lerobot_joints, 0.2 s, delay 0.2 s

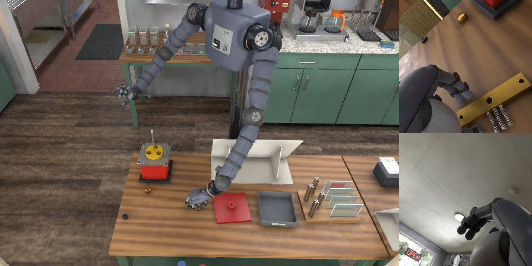R joints 17 37 -39 66 21 65 26, 572 -223 1121, 77 64 -5, 4 3 100, 26, tips 15 26 124, 24 68 125, 7 67 125, -10 40 66, -21 40 59. L joints 35 25 -47 22 112 -41 -95, 547 319 795, 1 -3 -100, -70 71 -3, 40, tips 17 -18 124, 24 -73 125, 6 -73 125, -10 -40 66, -22 -39 60. Torso joints 930. Base. Camera 1131 980 2000, -51 -57 -65, -75 66 1
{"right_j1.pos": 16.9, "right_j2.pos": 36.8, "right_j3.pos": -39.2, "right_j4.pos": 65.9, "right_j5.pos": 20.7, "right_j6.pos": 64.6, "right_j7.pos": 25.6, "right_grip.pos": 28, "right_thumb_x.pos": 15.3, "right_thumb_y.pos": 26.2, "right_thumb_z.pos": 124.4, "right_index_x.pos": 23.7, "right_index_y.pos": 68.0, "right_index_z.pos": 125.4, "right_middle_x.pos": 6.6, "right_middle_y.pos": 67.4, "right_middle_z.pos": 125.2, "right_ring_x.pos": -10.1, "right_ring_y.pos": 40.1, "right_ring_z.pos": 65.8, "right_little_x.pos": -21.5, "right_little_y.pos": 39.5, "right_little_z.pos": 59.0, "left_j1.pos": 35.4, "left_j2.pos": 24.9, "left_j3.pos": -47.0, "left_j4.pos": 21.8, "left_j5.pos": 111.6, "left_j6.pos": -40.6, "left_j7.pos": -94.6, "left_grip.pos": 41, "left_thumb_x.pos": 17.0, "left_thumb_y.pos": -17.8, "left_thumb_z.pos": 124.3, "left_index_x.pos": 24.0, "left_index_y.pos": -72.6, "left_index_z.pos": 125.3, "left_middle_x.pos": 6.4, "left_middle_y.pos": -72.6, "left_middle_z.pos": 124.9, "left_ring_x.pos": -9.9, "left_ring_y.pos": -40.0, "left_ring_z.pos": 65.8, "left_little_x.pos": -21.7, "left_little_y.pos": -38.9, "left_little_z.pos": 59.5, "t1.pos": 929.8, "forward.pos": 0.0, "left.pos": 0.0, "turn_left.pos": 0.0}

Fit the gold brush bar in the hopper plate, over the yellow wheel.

{"right_j1.pos": 17.3, "right_j2.pos": 36.6, "right_j3.pos": -39.3, "right_j4.pos": 65.7, "right_j5.pos": 20.6, "right_j6.pos": 64.3, "right_j7.pos": 25.7, "right_grip.pos": 28, "right_thumb_x.pos": 15.7, "right_thumb_y.pos": 25.8, "right_thumb_z.pos": 124.4, "right_index_x.pos": 23.8, "right_index_y.pos": 68.1, "right_index_z.pos": 125.4, "right_middle_x.pos": 6.6, "right_middle_y.pos": 67.4, "right_middle_z.pos": 125.2, "right_ring_x.pos": -10.2, "right_ring_y.pos": 40.6, "right_ring_z.pos": 65.3, "right_little_x.pos": -21.3, "right_little_y.pos": 39.5, "right_little_z.pos": 58.7, "left_j1.pos": 35.5, "left_j2.pos": 24.5, "left_j3.pos": -48.9, "left_j4.pos": 22.0, "left_j5.pos": 109.8, "left_j6.pos": -39.4, "left_j7.pos": -92.4, "left_grip.pos": 34, "left_thumb_x.pos": 11.9, "left_thumb_y.pos": -24.4, "left_thumb_z.pos": 124.3, "left_index_x.pos": 24.2, "left_index_y.pos": -72.7, "left_index_z.pos": 125.4, "left_middle_x.pos": 6.4, "left_middle_y.pos": -72.2, "left_middle_z.pos": 124.8, "left_ring_x.pos": -10.0, "left_ring_y.pos": -40.2, "left_ring_z.pos": 66.2, "left_little_x.pos": -21.3, "left_little_y.pos": -39.4, "left_little_z.pos": 59.4, "t1.pos": 928.7, "forward.pos": 0.0, "left.pos": 0.0, "turn_left.pos": 0.0}
